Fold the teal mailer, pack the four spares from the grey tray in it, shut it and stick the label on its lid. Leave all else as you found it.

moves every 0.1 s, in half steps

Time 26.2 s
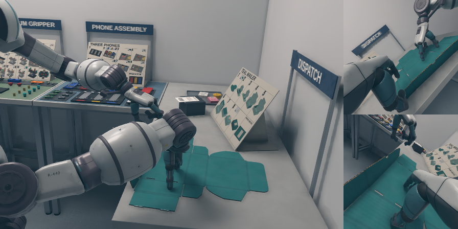C521 R504649482500600496514504599069t523501654i518628652m509554587e411614401 L481631547531595496412531537026t524474633i525410635m508446593e365598644

Rt499505501i504482504m500500498 L503504500
Rt499506500i504481504m500500496
Rt499505500i504482504 L504504499
Rm500500496 L510512500t500502500i499497500
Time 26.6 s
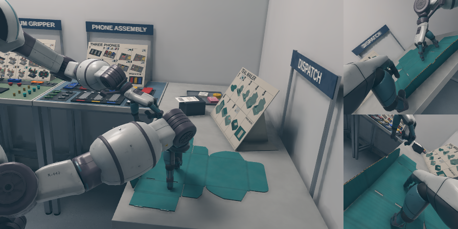C521 R504649482500600496514503599069t523502654i518628652m509554584e411614401 L481631547531595496412531537026t524474633i525410635m508446593e364598644

Rt499503500i503483504m500500496 L521530501501502502500t497506507i498494506
Rt499501500i503485503m500501497 L531548500501506502500t497509512i498495509
Rt499500500i503486503m500501501 L536554499500506500500t497509514i498495512
Rt499499500i504487503m500500503 L537548498500506500500t498505509
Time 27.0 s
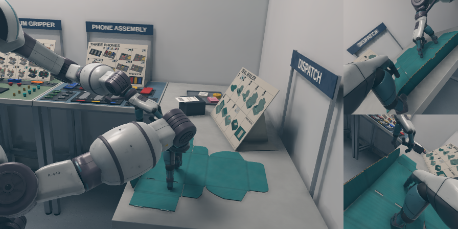C521 R504649482500600496514503599070t522501654i518628651m509555581e411614401 L486639547531595495413530540039t521483645i523403646m508446593e366601642

Rm500499505 L542532497t498506505i499496505
Rt499498500i503488504m500499505 L542516494498506501500t499505502i499497503
Rm500500504 L534506491498516504500
Rm500500503 L526500491498526507500t501499500
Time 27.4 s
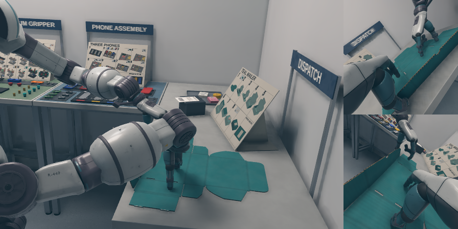C521 R504649482500600497514503599070t522500654i518629652m509554587e411614401 L493643545529595493416529546048t520490651i521398651m508446593e372601639

Rm500500503 L523498494496530508500t499496499
Rt500502500i504485504m500500501 L522498492495530509500t499494499
Rt500505500i504483504m500500497 L522498489498530510500t502494499
Ri504482504 L521496485499530508500t501495499
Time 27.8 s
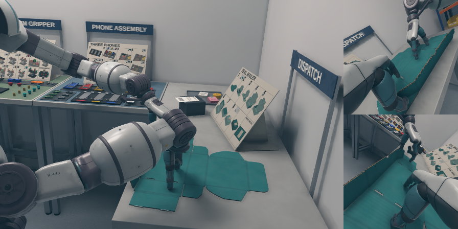C521 R504649482500600497514503599071t522500654i518629652m509554589e411614401 L496642543522597486425526561044t520486650i521398652m508446593e380592641

R498534494t499504501i503483504m500500496 L520498484499530508500
Rt499502501i503485504m500500496 L519500482500530510500t500498499
Rt499501500i503486503m500501498 L516500482502528509500t498498499
Rm500500501 L512500477504528507500t498497499e541492477
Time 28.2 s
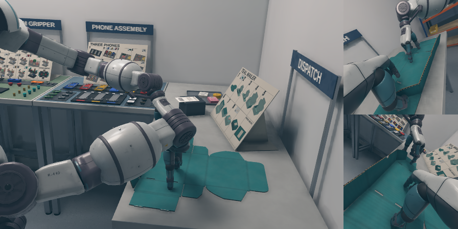C521 R504649482500600496514503599070t522501654i518628652m509555583e411614401 L499641539513598483440521578040t522483649i521398652m508446593e389589637

Rt500505500i504482504m500500501 L511500478504530507500t498497498
Rt500504500i504483504m500500498 L509500477504530507500t497497498
Rt500502500i504485504 L507502477502530506500t495498499
Rt500501500i504486504m500500499 L505498475501530504500t497499499
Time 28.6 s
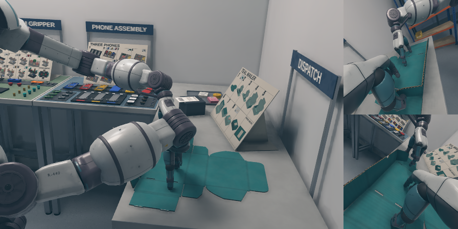C521 R504649482500600497514503599070t522501653i518629651m509555583e411614401 L500641535506598484456517588038t519480647i521398652m508446593e397589631

Rt500500501i504487504m500500502 L504500476500528503500t499499499
Rt500499500m500500504 L501500476500528503500
Ri503488503m500500504 L497500477500530503500t499497499
Rt499500500i503486504m500500503 L495500478498530501500t500497499
